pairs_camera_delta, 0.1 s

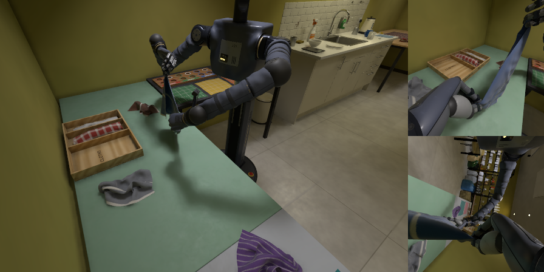R -187 -304 967, -20 91 -36, 96 11 -26, 0, tips 14 45 124, 20 52 126, 4 48 125, -12 47 122, -28 49 110. L -112 -64 957, 6 18 98, 100 4 -7, 0, tips 15 -40 125, 21 -51 126, 4 -48 125, -13 -47 121, -28 -49 109. Base. Camera 732, 2 -79 -61

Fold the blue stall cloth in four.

R: position x=-8 y=+0 z=+6 rotation rx=+2.9 ry=+6.7 rz=+2.1 grip=+1 thumb thumb_x=+3 thumb_y=+19 thumb_z=-8 index index_x=-1 index_y=-15 index_z=-6 middle middle_x=+1 middle_y=-4 middle_z=-3 ring ring_x=+0 ring_y=+1 ring_z=+0 little little_x=+1 little_y=+0 little_z=+0 | L: position x=-2 y=-1 z=-6 rotation rx=-2.9 ry=-1.3 rz=-0.8 grip=+1 thumb thumb_x=+4 thumb_y=-29 thumb_z=-13 index index_x=-2 index_y=+17 index_z=-8 middle middle_x=+1 middle_y=+7 middle_z=-4 ring ring_x=+0 ring_y=-1 ring_z=+0 little little_x=+0 little_y=+0 little_z=+0 | base forward=+0 left=+0 turn_left=+0.0
